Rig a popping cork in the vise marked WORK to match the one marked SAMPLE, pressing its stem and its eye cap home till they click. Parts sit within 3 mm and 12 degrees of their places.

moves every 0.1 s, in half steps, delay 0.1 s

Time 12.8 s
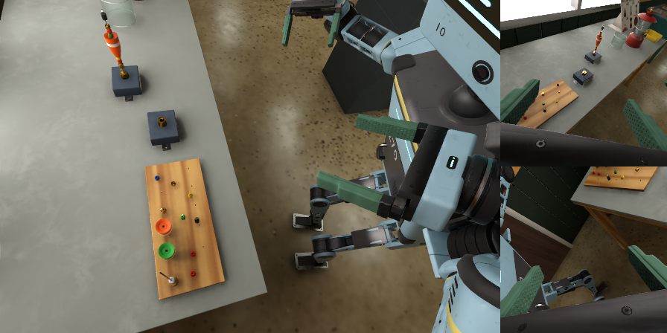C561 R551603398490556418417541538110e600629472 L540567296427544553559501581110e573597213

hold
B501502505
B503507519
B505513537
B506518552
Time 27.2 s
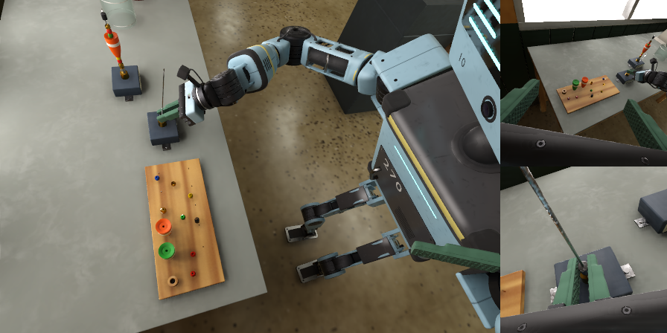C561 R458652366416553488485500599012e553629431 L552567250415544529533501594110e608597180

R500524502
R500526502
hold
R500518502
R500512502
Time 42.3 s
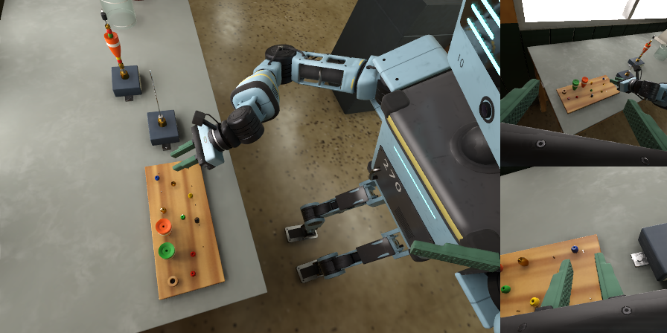C561 R473655326422557475469500595030e542636411 L552567251415544529533501595110e608597180

R514506404500488502500
R514506412500490500500
R511504432500492500500
R505502454500494500500
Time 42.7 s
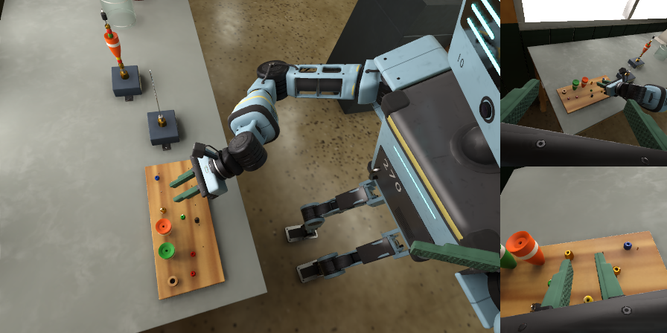C561 R476656307424557470463499593030e538639397 L552567250415544529533501595110e608597180

R502502478
R502500492
hold
hold
R488510496
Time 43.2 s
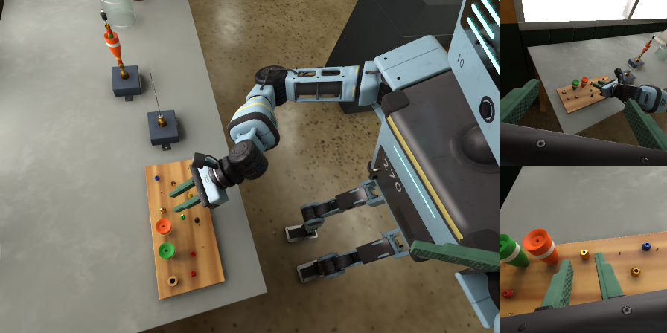C561 R476656304424557469461499592030e537639395 L552567251415544529533501594110e608597180

R476520491
R470526489
R472526489
R478520490
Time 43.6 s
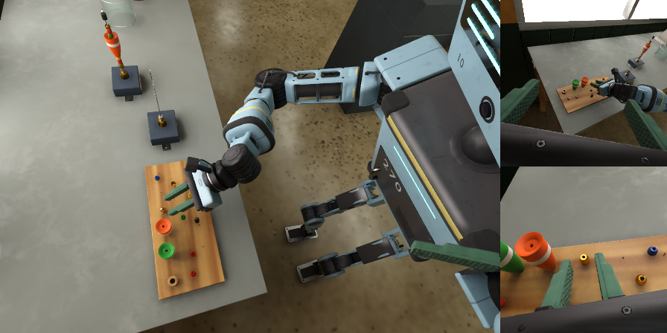C561 R471660302424557469461500592030e537640392 L552567250415544529533501595110e608597180

R484514494
R490508496
hold
R498502500
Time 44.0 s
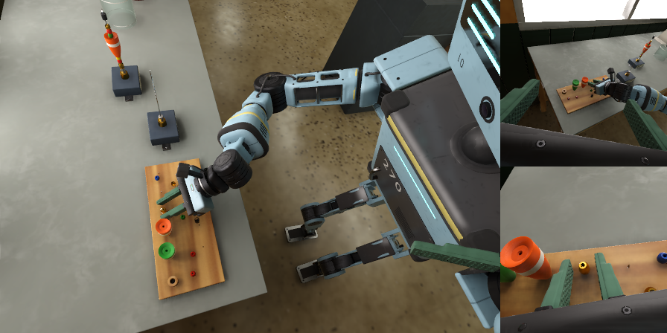C561 R468663301424557469461500592030e537641390 L552567250415544529533501595110e608597180

R500500500498500502470
R500500500
R500500500500500500500
hold
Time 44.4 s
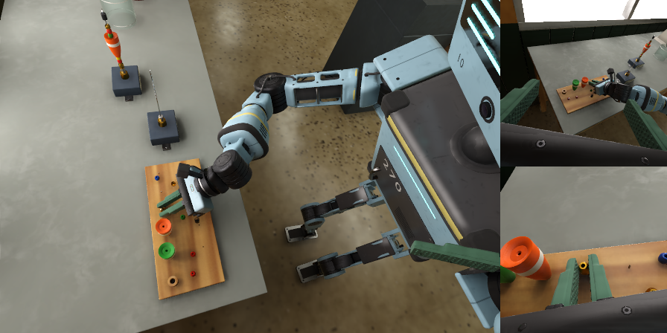C561 R468663301424556468461500592013e537641390 L552567251415544529533501594110e608597180

R500496500
R500480500e494484502
R498462504
R499446526500502500500
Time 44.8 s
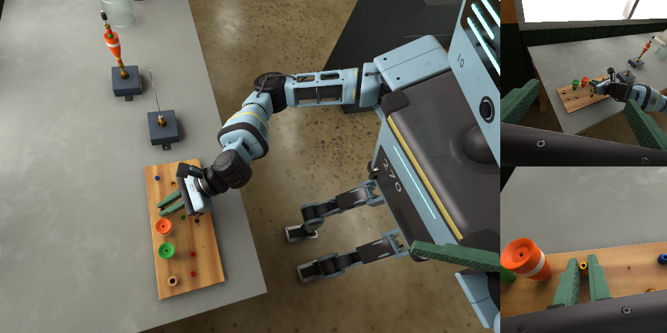C561 R468662301424556468461500592013e536640390 L552567251415544529533501594110e608597180

R499438550500504500500
R497432570500508500500
R498432582500510500500
R498434586500510500500
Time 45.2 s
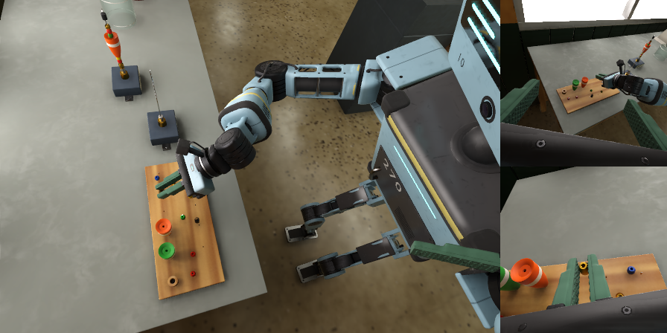C561 R467649311423556471464500593013e536634397 L552567251415544529533501594110e608597180

R498434588500510500500e511460562
R498434590500510498500
R498436590500510498500
R498436588500510500500
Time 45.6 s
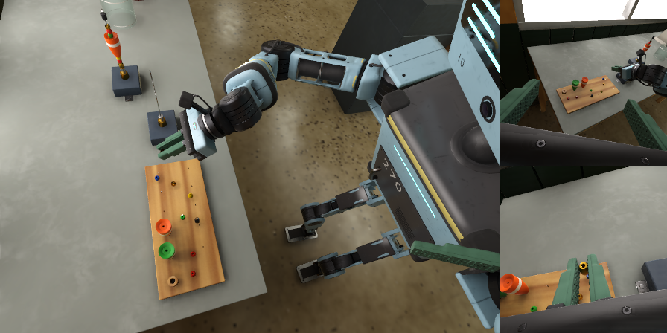C561 R467632332421557477472500596013e539625414 L552567250415544529533501594110e608597180

R498434586500508500500
R498434586500510500500
R498434586500510500500
R498438584502510500500
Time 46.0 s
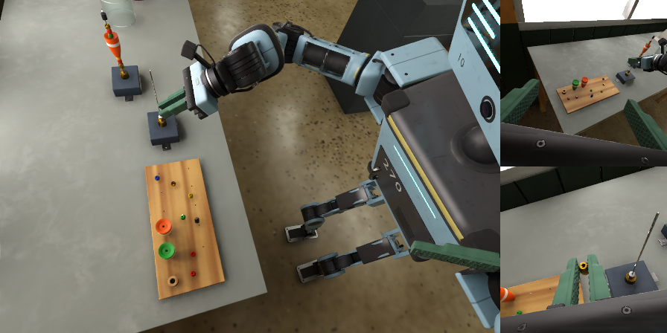C561 R466620349419556482478500598013e543620422 L552567251415544529533501594110e608597180

R498442580500508500500e523466536
R499454562500506500500e519472528
R499468544500506500500
R498484522
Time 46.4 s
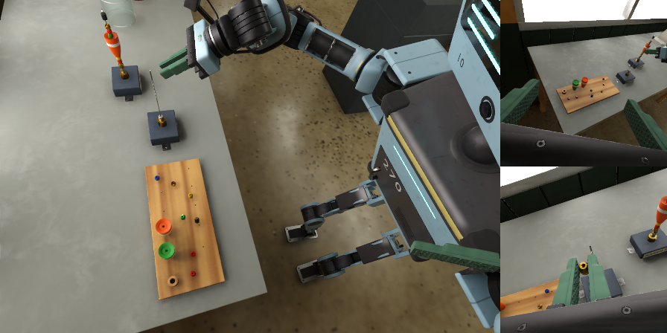C561 R466608365419557487484500599013e548613430 L552567251415544529533501594110e608597180

hold
hold
R486500496
R474500493
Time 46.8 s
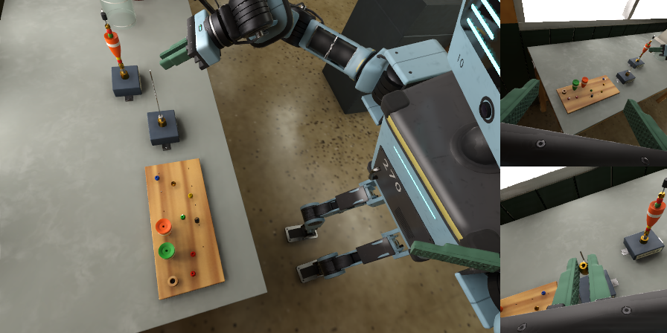C561 R466606368418557488486500599013e548612431 L552567250415544529533501595110e608597180

R466500491
R466502491
R474502493
R484502496
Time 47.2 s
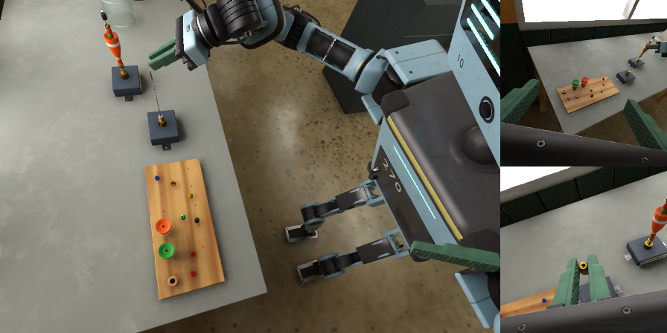C561 R459606366419557488486500599013e545613425 L552567250415544529533501595110e608597180

R492504498
R496508498
R498512500
R500512500
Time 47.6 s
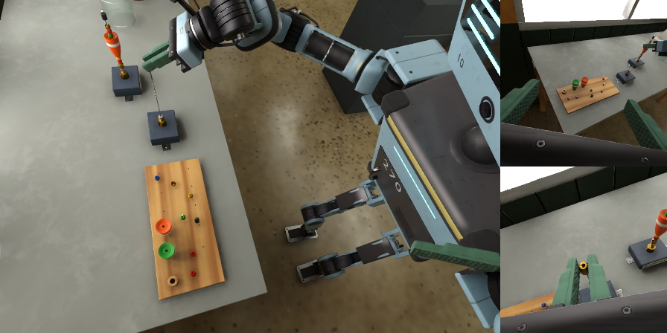C561 R457607366418557488486500599013e544613425 L552567251415544529533501594110e608597180

R500508502
hold
hold
hold
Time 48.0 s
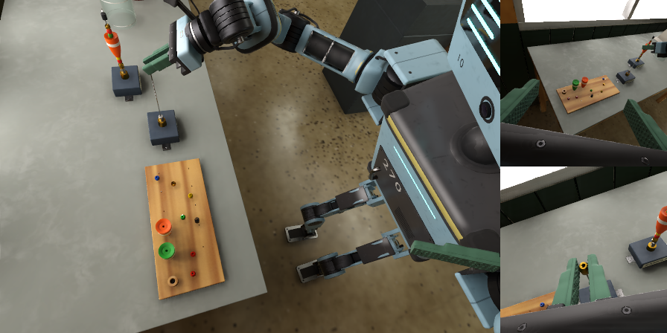C561 R457609366418557488486500599013e545614425 L552567251415544529533501594110e608597180

R500524500
R500550500
R500574500
R502586500
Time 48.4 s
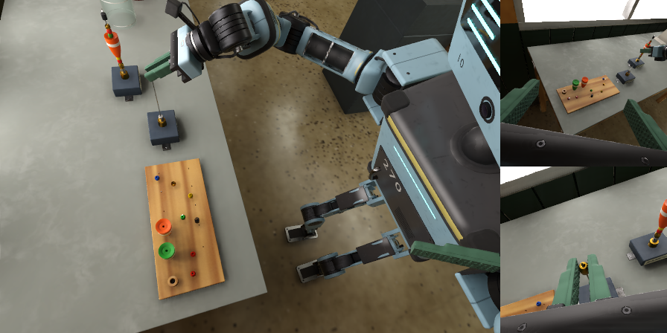C561 R457618366418557488486500599013e546618427 L552567250415544529533501594110e608597180

R502594502e520528518
R500594502
R500592500
R500586500
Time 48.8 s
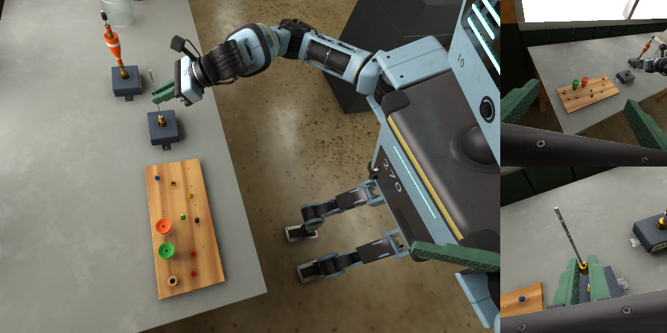C561 R457636366418557488486500599013e550623430 L552567250415544529533501594110e608597180

R500564500
R500540500
R500520500
hold
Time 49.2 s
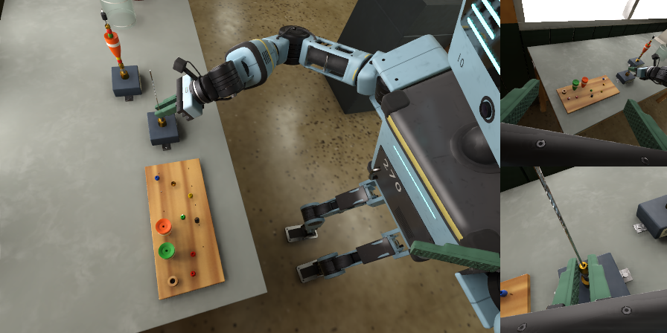C561 R457648366418557488486500599013e552628430 L552567250415544529533501594110e608597180

hold
hold
R500498500500500500515
hold
hold
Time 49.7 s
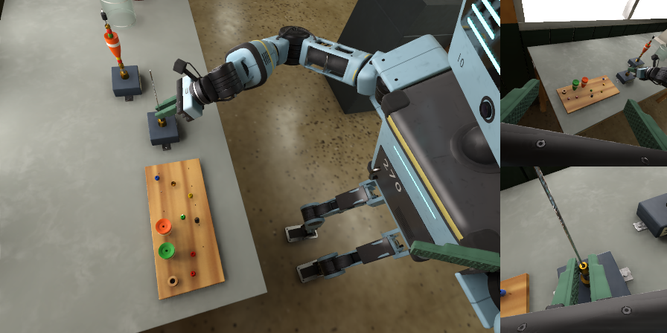C561 R457648366418557488486500599021e552628430 L552567250415544529533501594110e608597180

hold
R510500502
R528500505
R548500497500498500500
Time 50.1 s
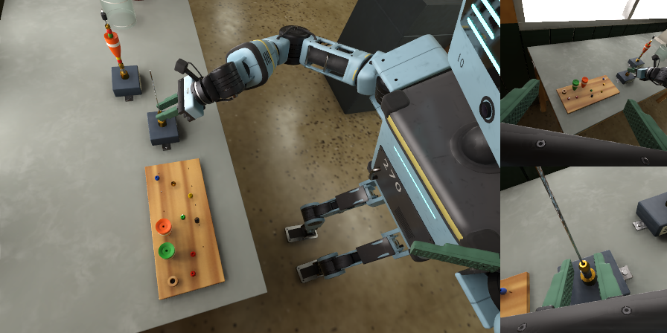C561 R460648367418557488486500599028e553628432 L552567250415544529533501594110e608597180

R562500481500496500500
R559502451500492500500e502500502
R544508421500488500500e482510476
R532510401500484500500e467522455
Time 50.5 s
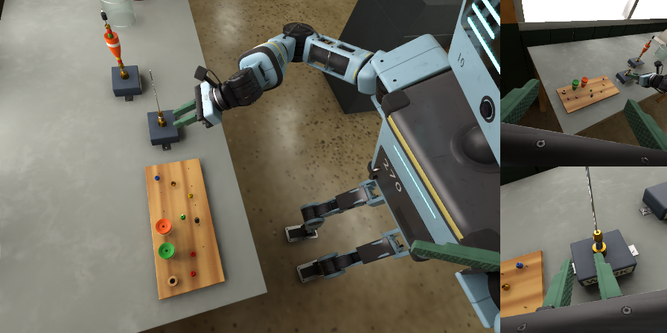C561 R472649357419556483480500598028e554629432 L552567251415544529533501594110e608597180

R528510395500484500500e465526449
R530510397500484500500e465524445
R530510397500484500500e467524441
R530510397500484500500e469524437
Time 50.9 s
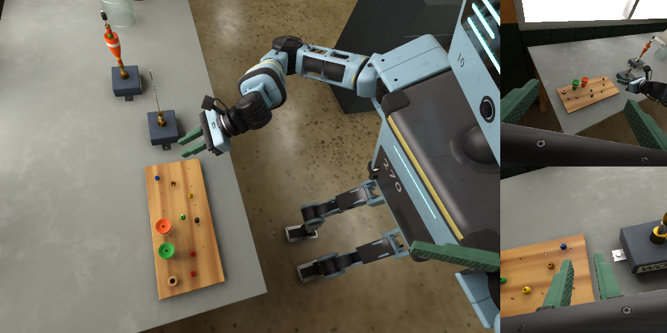C561 R478651334422556474468500595028e546634420 L552567251415544529533501595110e608597180

R530510397500484500500e471520435
R530510397500484500500
R530508397500484500500
R532510395500484500500
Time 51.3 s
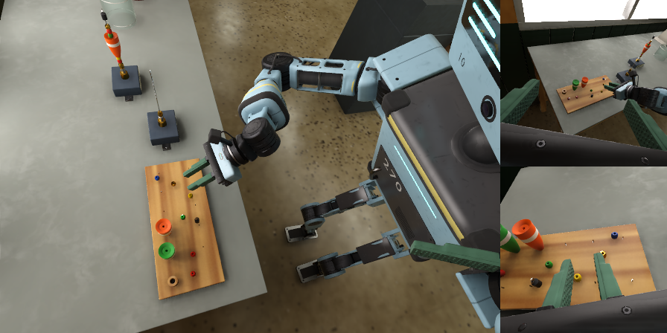C561 R484653315425556466459500591028e542638409 L552567250415544529533501595110e608596180

R532510395500484500500e478512424
R530510395500484500500e482508424
R530508395500484500500e486508422
R530508399500484500500e490506424
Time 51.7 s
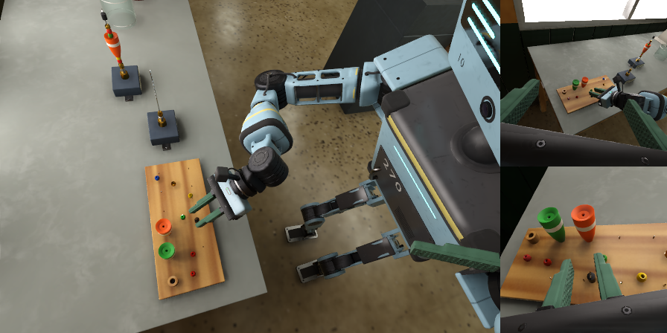C561 R490655292429557457448499585028e537641392 L552567250415544529533501595110e608597180

R528508405500484500500e495506428
R524506419498486500500e499504440
R519504442498490500500e501502456
R511502466e501500474
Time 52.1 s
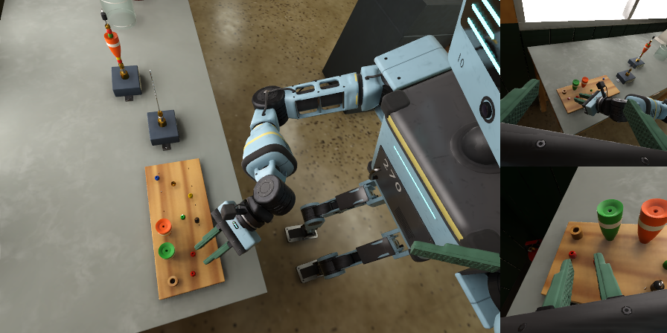C561 R496657273434556450439500579028e536642377 L552567250415544529533501595110e608597180

R506502486500498500500
hold
hold
hold
R490510492
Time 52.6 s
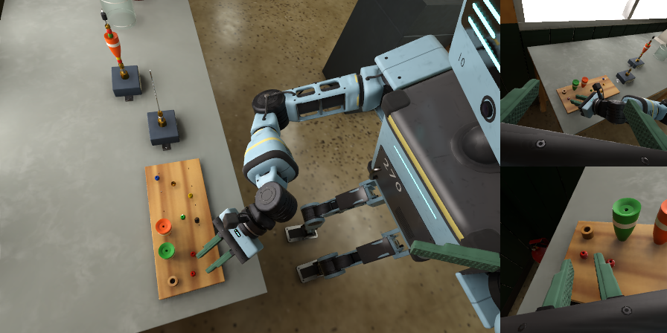C561 R497657270435556449438500579028e536642373 L552567251415544529533501594110e608597180

R480520482
R476524479
R474522479
R480518484
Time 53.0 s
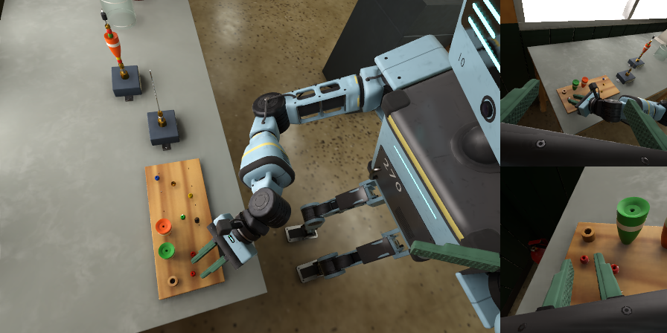C561 R494660267435556449438500579028e537643370 L552567250415544529533501595110e608597180

R486512488
R492508494
R498504496
hold
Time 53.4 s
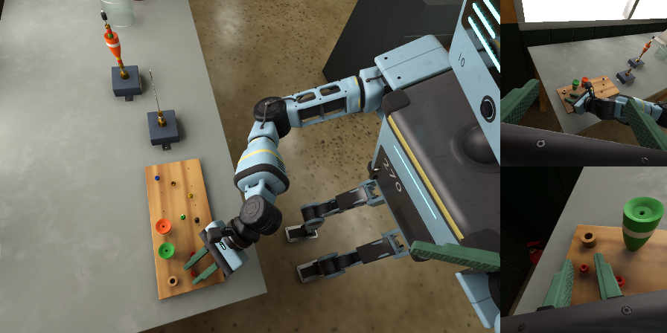C561 R490663264435556449438500579028e537643368 L552567250415544529533501595110e608597180

R500500500
R500500500500500500472
hold
R500500500
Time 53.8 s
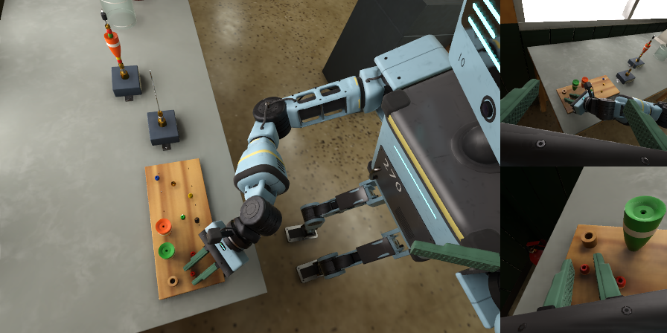C561 R490664264435556449438500579019e537643367 L552567251415544529533501594110e608597180

hold
R500498500
R500482502
R498464506
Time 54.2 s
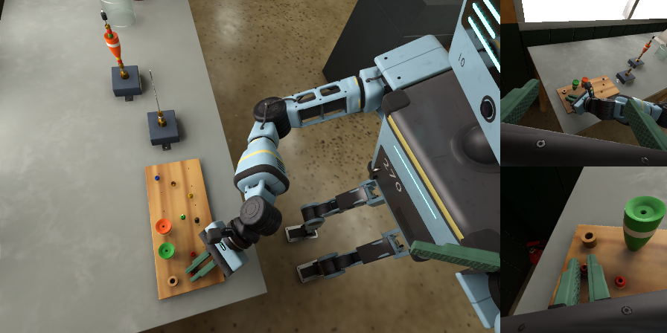C561 R490663264435556449438500579011e537643367 L552567250415544529533501594110e608597180

R493452526500504500500
R487446552500508500500
R480448576500510500500e485474556
R478452588500512500500e489474566
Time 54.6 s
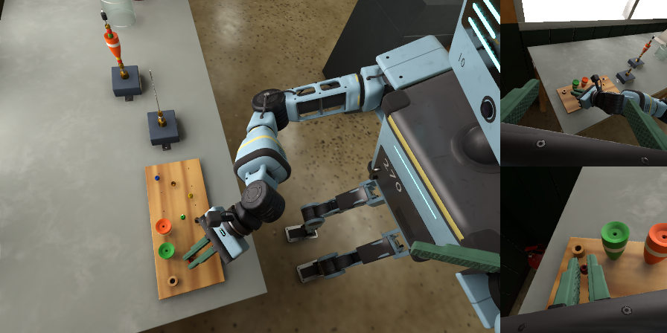C561 R488651274432556452442500581011e534638375 L552567250415544529533501594110e608597180

R478456594500514500500e495478568
R478454594500514500500
R478456594500514500500
R476454595500514500500
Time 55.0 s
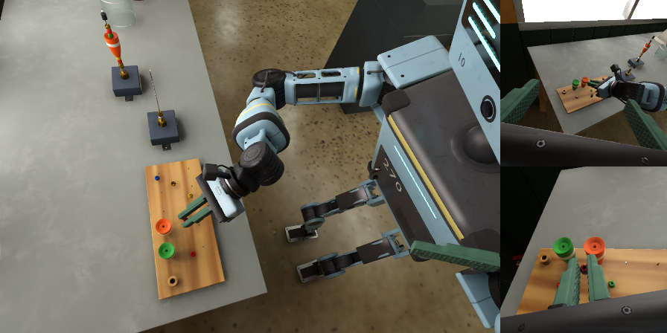C561 R483641295428556459451500587011e534634390 L552567250415544529533501594110e608597180

R476456597500514500500
R476456597500514498500
R478454596502514500500e511470564
R478452596502514500500e513466562
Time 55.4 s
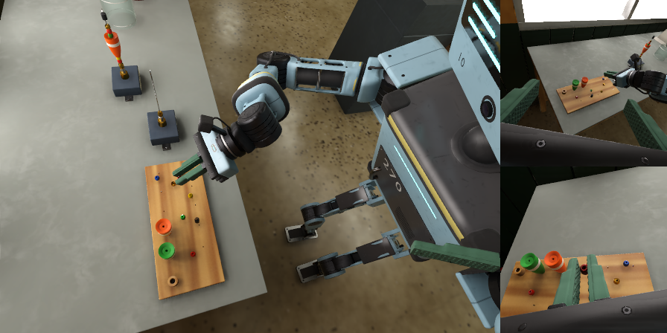C561 R478631316424556467460500592011e536628404 L552567250415544529533501594110e608597180

R478454596500514500500e517470558
R478454596500514500500e519472554
R478454596500514500500e521472552
R478454596500514500500e523472550
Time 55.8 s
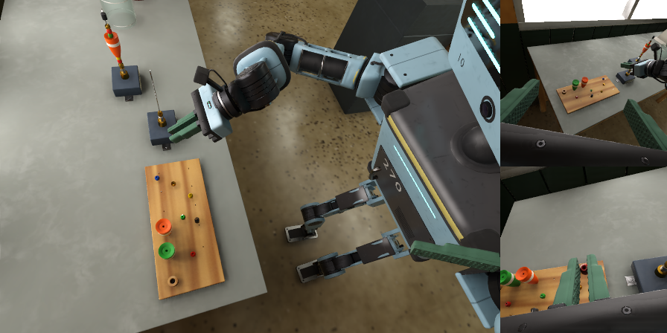C561 R473621337421556475470500595011e540622417 L552567250415544529533501594110e608597180

R478454596500516500500e523472546
R478454594500516500500
R478456592500514500500
R480458586500512500500
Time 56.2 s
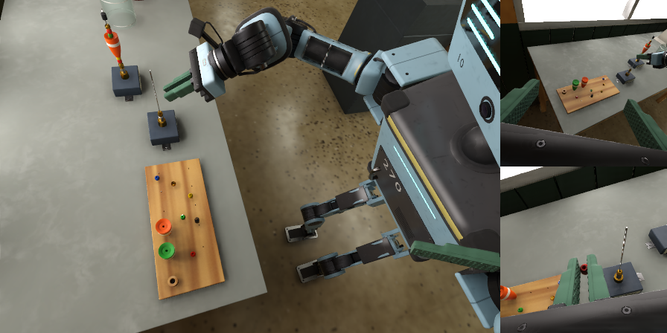C561 R469612355419556483479500598011e544618424 L552567250415544529533501594110e608597180

R485468566500510500500
R489480544500506500500
R494490522500504500500
R498496508
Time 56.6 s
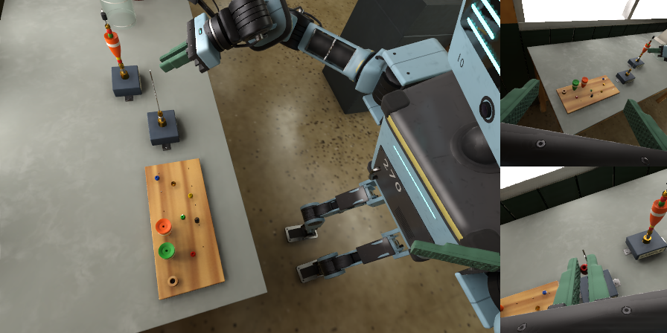C561 R466606368418556488485500599011e548615430 L552567251415544529533501594110e608597180

hold
hold
R488500494
R474500493
R466500491
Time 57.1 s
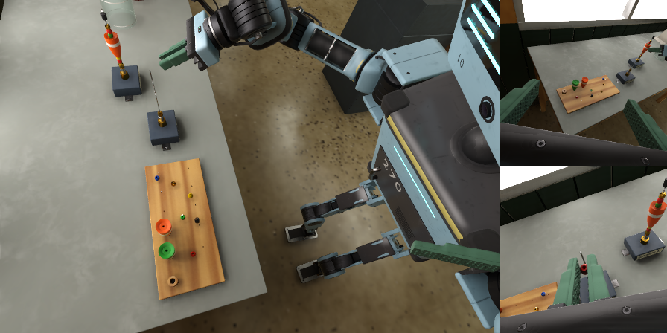C561 R464606368418556488486500599011e547614428 L552567251415544529533501594110e608597180

R468500491
R474502493
R482504494
R490506498
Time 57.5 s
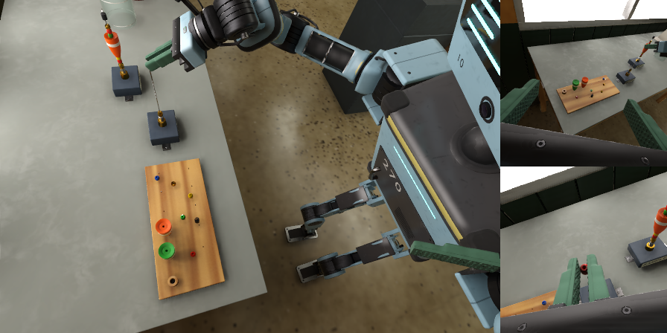C561 R458606366418556488486500599011e544615425 L552567250415544529533501595110e608597180

R498508500
R500512500
R500512500
R500508500
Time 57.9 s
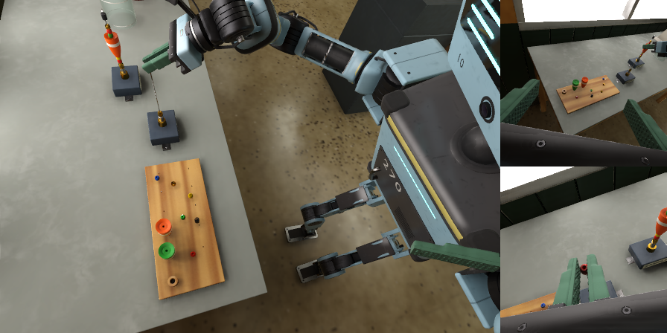C561 R457608366418556488486500599011e544615424 L552567251415544529533501594110e608597180

hold
hold
R500520500
R500544500
